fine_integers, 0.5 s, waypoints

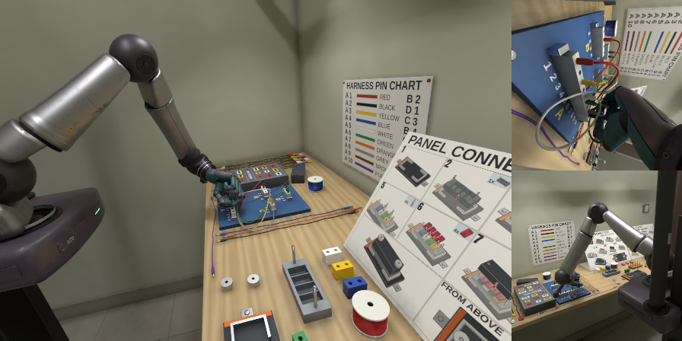R 485 165 51, 0 -79 -62, 100 -1 1, 0, tips 13 41 104, 19 53 109, 6 44 69, -10 41 61, -22 40 55. Base. Camera 482 -495 405, 13 93 -35, 98 -18 -12
48540,16494,5140,16872,16724,-8111,0,1296,4111,10374,1882,5322,10865,639,4395,6851,-980,4099,6072,-2160,4031,5520,0,0,0

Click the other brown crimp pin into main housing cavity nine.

48604,16436,4494,16807,16778,-8202,0,1922,5092,9973,2176,3888,9960,638,4400,6663,-996,4125,5986,-2160,4031,5420,-4,1,0
